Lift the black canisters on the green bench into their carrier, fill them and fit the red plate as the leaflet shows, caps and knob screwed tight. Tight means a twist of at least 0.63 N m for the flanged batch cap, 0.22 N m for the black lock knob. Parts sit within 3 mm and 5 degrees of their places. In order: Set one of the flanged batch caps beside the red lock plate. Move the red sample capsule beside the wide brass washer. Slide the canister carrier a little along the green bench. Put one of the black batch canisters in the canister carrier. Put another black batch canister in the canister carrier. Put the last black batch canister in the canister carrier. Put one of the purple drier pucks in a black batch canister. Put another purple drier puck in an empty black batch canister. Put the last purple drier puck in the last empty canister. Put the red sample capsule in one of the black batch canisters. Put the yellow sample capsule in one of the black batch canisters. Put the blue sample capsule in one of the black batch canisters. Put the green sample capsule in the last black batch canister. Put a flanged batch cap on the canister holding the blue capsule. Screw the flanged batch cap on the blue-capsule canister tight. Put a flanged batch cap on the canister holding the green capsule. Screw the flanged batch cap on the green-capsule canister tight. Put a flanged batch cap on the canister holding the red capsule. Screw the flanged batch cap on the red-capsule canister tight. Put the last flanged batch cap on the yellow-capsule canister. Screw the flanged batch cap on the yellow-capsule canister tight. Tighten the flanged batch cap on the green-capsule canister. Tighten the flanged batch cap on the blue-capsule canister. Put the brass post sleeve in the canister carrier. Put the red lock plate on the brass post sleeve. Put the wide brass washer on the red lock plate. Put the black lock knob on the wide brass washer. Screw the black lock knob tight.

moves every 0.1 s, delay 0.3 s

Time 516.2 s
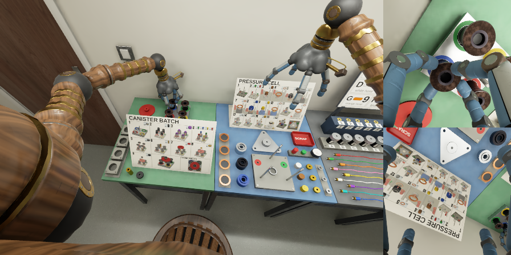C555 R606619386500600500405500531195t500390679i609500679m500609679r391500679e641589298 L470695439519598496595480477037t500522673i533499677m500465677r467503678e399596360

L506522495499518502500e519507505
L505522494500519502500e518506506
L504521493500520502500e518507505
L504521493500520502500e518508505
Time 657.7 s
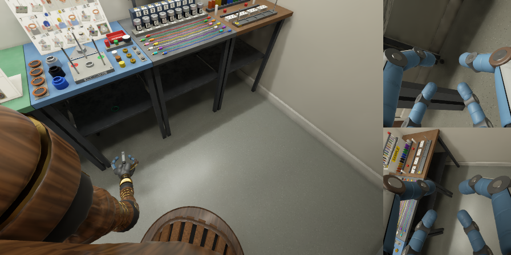C555 R614491381524564573499575434060t500460679i539500678m500540679r461500679e649509266 L374782381463530588592526529060t500540679i540500679m500460679r460500679e435675272

R499519499e499520501 L500519500e500520500
R499518499e500520501 L500518499e501520500
R500516499e499519502 L500516500e503520498
R500513498e497517502 L500513500e508521495
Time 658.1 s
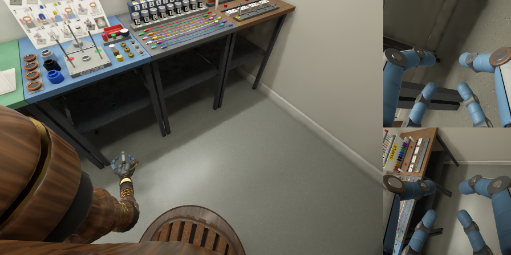C555 R614491381524564573498575434060t500460679i539500678m500540679r461500679e649509266 L374782381463530588592526530060t500540679i540500679m500460679r460500679e435675272

R499510498e498513501 L500510499e506516496
R499506499e499508501 L500506499e501509499
R499503499e500504501 L499503499e498503501
Le498501501
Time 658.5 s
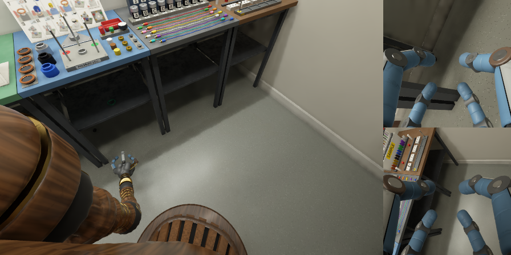C555 R614489381524564573499575434060t500460679i539500678m500540679r461500679e648508266 L375780381463530588592526529060t500540679i540500679m500460679r460500679e438675271

hold
L500500500
hold
hold
